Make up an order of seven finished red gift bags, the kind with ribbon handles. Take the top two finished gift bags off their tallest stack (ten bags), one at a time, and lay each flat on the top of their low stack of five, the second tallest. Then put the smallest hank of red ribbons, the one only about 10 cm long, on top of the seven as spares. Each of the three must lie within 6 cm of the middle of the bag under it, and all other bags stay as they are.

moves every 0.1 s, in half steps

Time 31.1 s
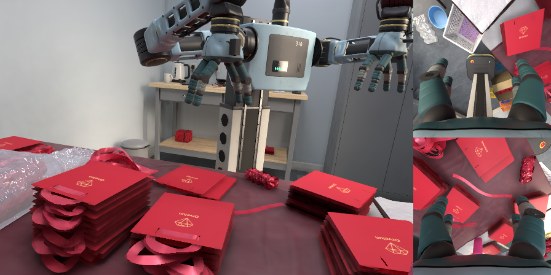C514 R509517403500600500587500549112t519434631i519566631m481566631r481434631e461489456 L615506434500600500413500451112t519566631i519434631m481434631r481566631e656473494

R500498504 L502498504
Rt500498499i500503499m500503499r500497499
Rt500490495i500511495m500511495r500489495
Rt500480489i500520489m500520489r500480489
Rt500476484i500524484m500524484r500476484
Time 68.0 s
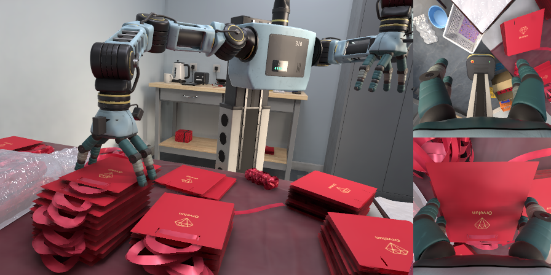C514 R457556383499600500594501467112t519425625i519576625m481576624r481424625e460479457 L615506434500600500413500451112t519566631i519434631m481434631r481566631e656473494

hold
hold
Rt500504502
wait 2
Rt500501501i500498501m500498501r500502501
Rt500499500i500501500m500501500r500499500
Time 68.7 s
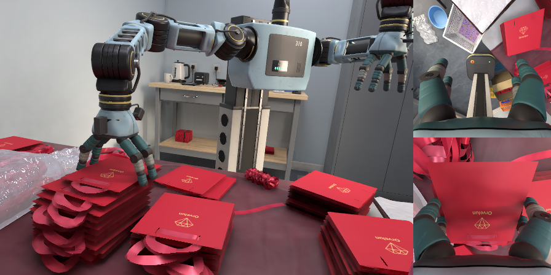C514 R457556384500600500594500467112t519426625i519575625m481575625r481425625e460479457 L615506434500600500413500451112t519566631i519434631m481434631r481566631e656473494

Rt500497498i500503498m500503498r500497498
Rt500495497i500505497m500505497r500495497
Rt500490494i500510494m500510494r500489493
Rt500490495i500510495m500510495r500490494
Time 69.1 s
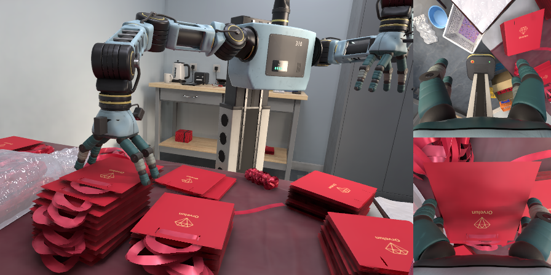C514 R457556384500600500594500467112t519417621i519582621m481582621r481418621e460479457 L615506434500600500413500451112t519566631i519434631m481434631r481566631e656473494

Rt500492495i500508495m500508495r500492495
Ri500505497m500505497
hold
Rr500498499
Rt500498499
hold
R501496502
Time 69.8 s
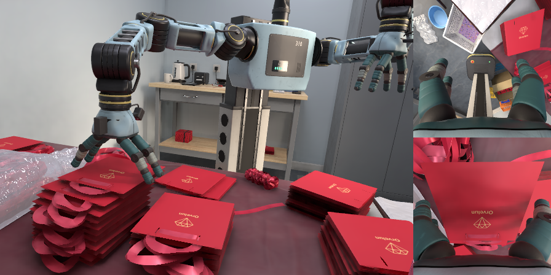C514 R457556384500600500594500467112t519412617i519589617m481588618r481411617e460479457 L615506434500600500413500451112t519566631i519434631m481434631r481566631e656473494

R501492502
R501484502
R502474504
R502462504
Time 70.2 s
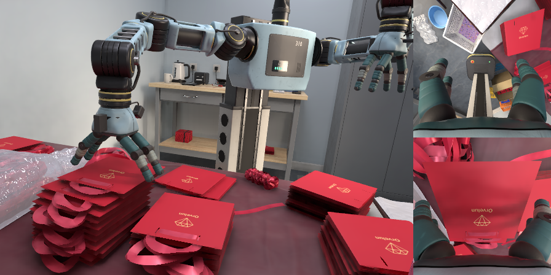C514 R457555383500600500594500467112t519411617i519589617m481588618r481411617e460478457 L615506434500600500413500451112t519566631i519434631m481434631r481566631e656473494

R502452504
R503448503
R502450504
R500456504
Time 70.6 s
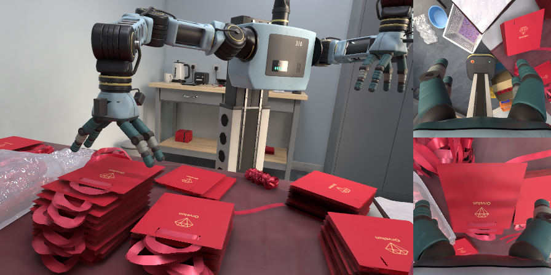C514 R457547383500600500594500467112t519411617i519589617m481588618r481411617e459475459 L615506434500600500413500451112t519566631i519434631m481434631r481566631e656473494

R500466504
R501476502
hold
hold
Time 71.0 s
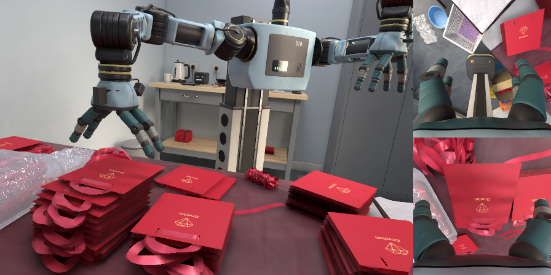C514 R457543384500600500594500467112t519411617i519589617m481588618r481411617e459474459 L615506434500600500413500451112t519566631i519434631m481434631r481566631e656473494

hold
hold
R502494505t500512507i500487508m500487508r500512507
R503492507
R506484513t500511507r500511507
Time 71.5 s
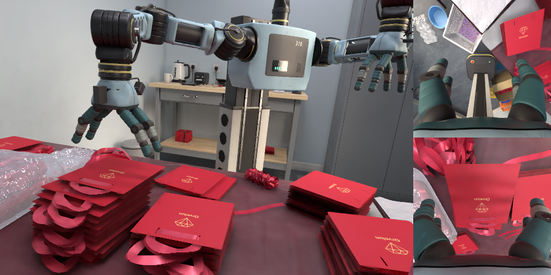C514 R458542384500600500594500467112t519420622i519581622m481580623r481418622e459474460 L615506434500600500413500451112t519566631i519434631m481434631r481566631e656473494

R507478516t500511507i500490506m500490506r500509506
R509470520t500512507i500488507m500488507r500513508
R511466524t500513505i500488506m500488506r500513506
R511462526t500513503i500488504m500488504r500514504
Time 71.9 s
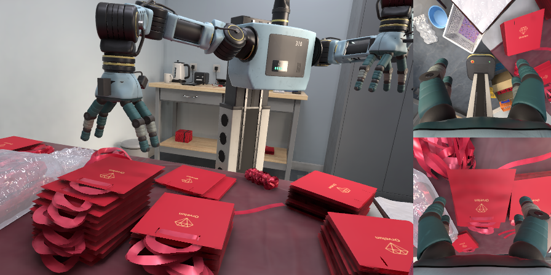C514 R459538386499600500594501467112t519433630i519568630m481568630r481431630e457470462 L615506434500600500413500451112t519566631i519434631m481434631r481566631e656473494

R511460526t500512500i500489501m500489501r500512501
R510458526t500512500i500487500m500488500r500513500
R510460526t500511500i500488500m500489500r500512500
R509464525t500512500i500488500m500489500r500512500
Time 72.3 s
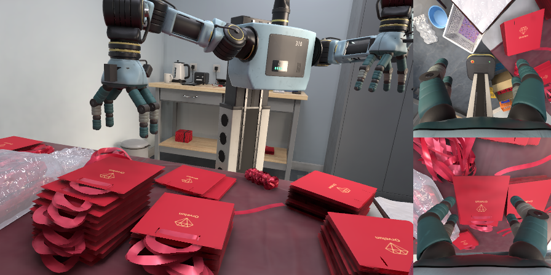C514 R460532390499600500594501467089t519449631i519554631m481554631r481446631e456465466 L615506434500600500413500451112t519566631i519434631m481434631r481566631e656473494

R508470523t500512500i500488500m500489500r500512500
R505478517t500512500i500488500m500489500r500512500
R506484513t500512500i500488500m500489500r500512500
Rt500512500i500488500m500489500r500512500
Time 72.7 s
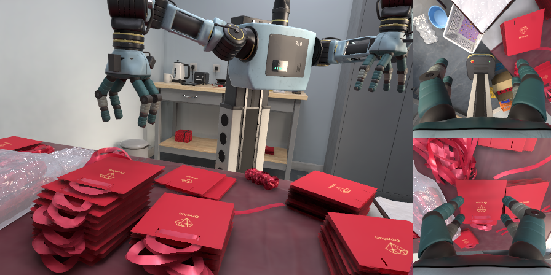C514 R461528393499600500594501467061t519464631i519541631m481542631r481460631e456462469 L615506434500600500413500451112t519566631i519434631m481434631r481566631e656473494

Rt500511500i500488500m500489500r500512500
Rt500505500i500488500m500488500r500512500
Rt500504500i500495500m500490500r500505500
Ri500495500m500494500r500505500
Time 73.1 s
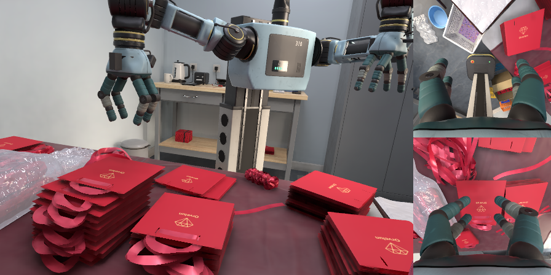C514 R462528393500600500594500467039t519473631i519528631m481529632r481472631e456462469 L615506434500600500413500451112t519566631i519434631m481434631r481566631e656473494

Rt500502499i500497499m500497499r500503499
Rt500501500i500497500m500498500r500502500
R506504499497500497500r500501500
R517514490491500495500m500499500
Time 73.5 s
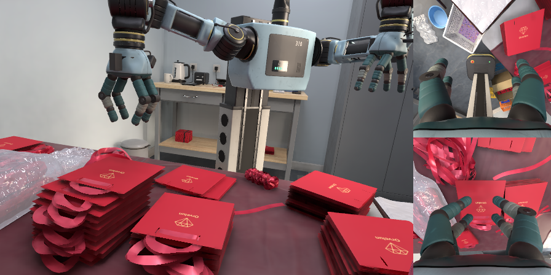C514 R462528393500600500594499467034t519475631i519525631m481526631r481475631e456462469 L615506434500600500413500451112t519566631i519434631m481434631r481566631e656473494

R531526482485500491500
R547536473476500486500
R564544467471502480500
R580550463464504474500e500500500
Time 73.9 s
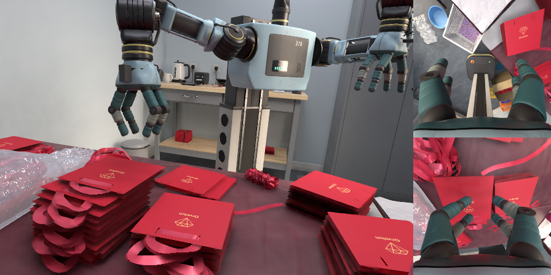C514 R470534387508599488594488467034t519475631i519525631m481525631r481475631e456463469 L615506434500600500413500451112t519566631i519434631m481434631r481566631e656473494

R593554463459508466500
R602554464456512460500
R609548469453520453500e499500503
R608540476452526447500
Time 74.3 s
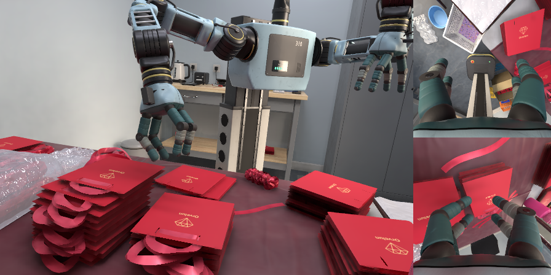C514 R487543380527589464585460466034t519475631i519525631m481525631r481475631e456463469 L615506434500600500413500451112t519566631i519434631m481434631r481566631e656473494

R599530487452536445500
R583518496453544442500
R563506505454552441500
R538498516457560442500e496504506
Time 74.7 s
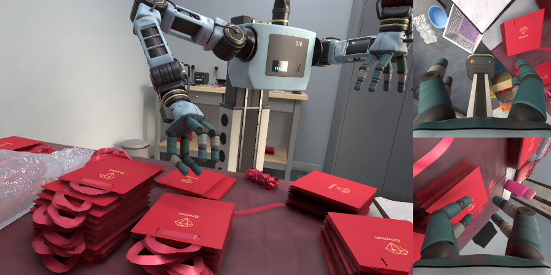C514 R500546378539565435559428463034t519475631i519525631m481525631r481475631e455463470 L615506434500600500413500451112t519566631i519434631m481434631r481566631e656473494

R510492526459566446500e496504506
R480488539461572452500
R456484550464576459500
R438482562468576466500
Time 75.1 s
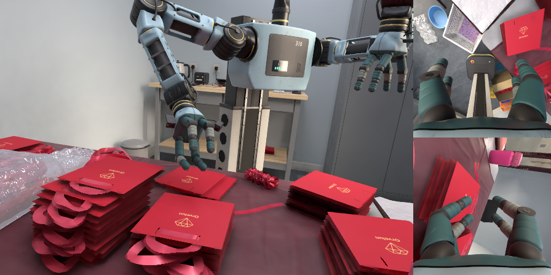C514 R499544382526543413526411464034t519475631i519525631m481525631r481475631e455463471 L615506434500600500413500451112t519566631i519434631m481434631r481566631e656473494

R425482573471576474500
R419482580472572482500
R421482583477566488500
R427480583480558494500
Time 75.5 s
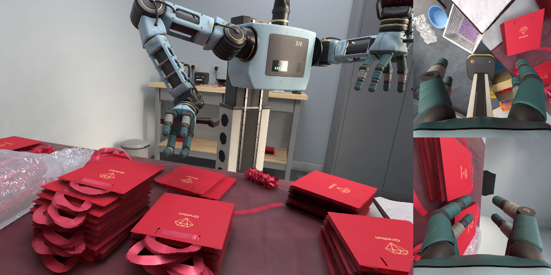C514 R484541396490526404499404473034t519475631i519525631m481525631r481475631e454463473 L615506434500600500413500451112t519566631i519434631m481434631r481566631e656473494

R436480577484550498500
R448482565487540499500
R461486550490530502500
R477490532494520501500
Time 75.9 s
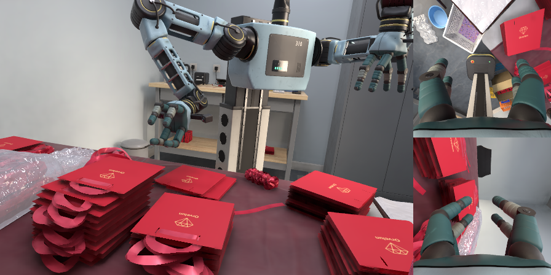C514 R475538405470520407494402481034t519475631i519525631m481525631r481475631e454463474 L615506434500600500413500451112t519566631i519434631m481434631r481566631e656473494

hold
hold
hold
hold
R501504502498500501500
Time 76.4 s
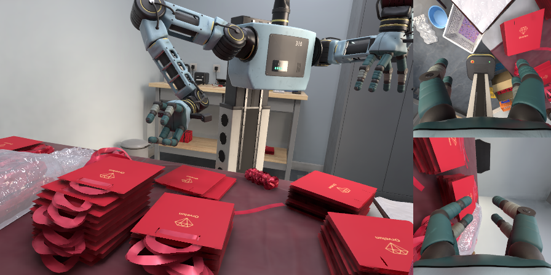C514 R474538407467520408493402482034t519475631i519525631m481525631r481475631e454463473 L615506434500600500413500451112t519566631i519434631m481434631r481566631e656473494

R500512500
R498526501496500502500
R497538499
R497548497
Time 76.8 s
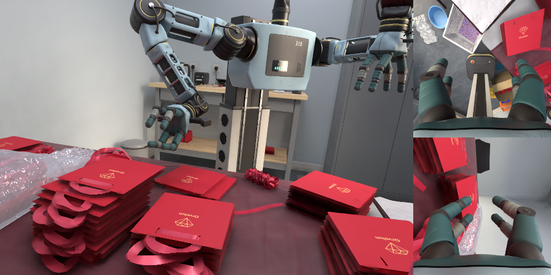C514 R474541406467518407494402483034t519475631i519525631m481525631r481475631e454467471 L615506434500600500413500451112t519566631i519434631m481434631r481566631e656473494

R498554495498500501500
R499556494
R497552493498500501500
R496544491498500501500
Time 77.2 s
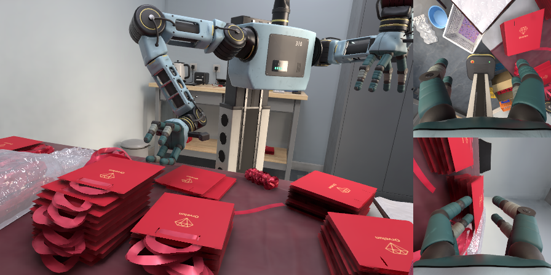C514 R474549405467517407494401484034t519475631i519525631m481525631r481475631e455475466 L615506434500600500413500451112t519566631i519434631m481434631r481566631e656473494

R492536488
R492526482
R489516476
R488508473
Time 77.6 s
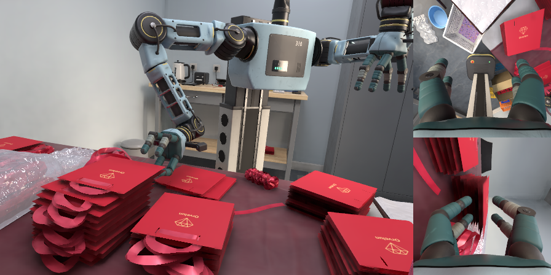C514 R472556402467516407495401485034t519475631i519525631m481525631r481475631e456479463 L615506434500600500413500451112t519566631i519434631m481434631r481566631e656473494

R488504473
R489500474
R491500480
R494498485
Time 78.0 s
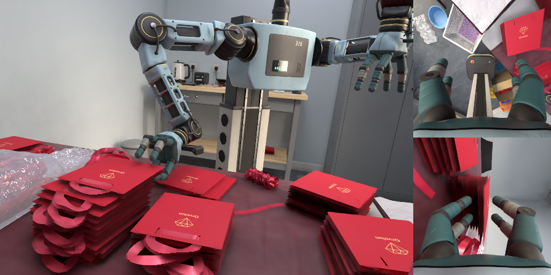C514 R470556397467516407495401485034t519475631i519525631m481525631r481475631e457480463 L615506434500600500413500451112t519566631i519434631m481434631r481566631e656473494

R496498491
hold
R497498499
hold
